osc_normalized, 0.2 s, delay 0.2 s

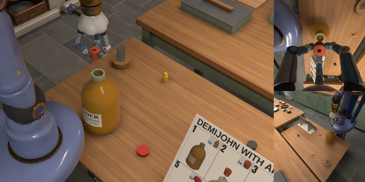R 346 36 346, 1 0 -100, 91 -41 1, 26, tips 0 -22 145, 20 11 145, -17 9 145. Base. Camera -231 -662 1080, 52 47 -71, 68 -73 2

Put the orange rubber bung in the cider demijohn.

[0.014, -0.010, -0.188, 0.025, 0.006, 0.000, 0.84, 0.000, 0.019, -0.013, -0.020, -0.013, -0.026, 0.018, -0.012, -0.018, 0.000, 0.000, 0.000]
